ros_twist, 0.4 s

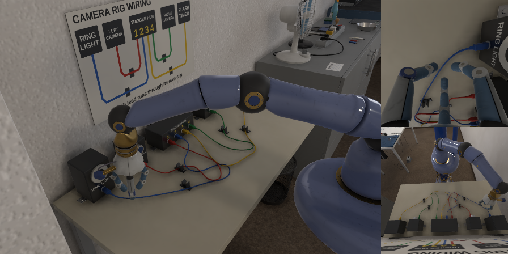R 621 349 835, 7 2 -100, 77 -64 4, 31, tips 0 -23 147, 21 12 147, -21 12 147. Base. Camera 72 730 1456, 53 -66 -54, -80 -60 -5

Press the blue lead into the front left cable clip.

twist: {linear: {x: -0.006, y: -0.016, z: -0.017}, angular: {x: -0.02, y: 0.12, z: 0.05}}
gripper: {position: 0.032}
thumb: {thumb_x: 0.000, thumb_y: 0.000, thumb_z: 0.000}
index: {index_x: 0.000, index_y: 0.000, index_z: 0.000}
middle: {middle_x: 0.000, middle_y: 0.000, middle_z: 0.000}
cmd_vel: {linear: {x: 0.000, y: 0.000}, angular: {z: 0.000}}
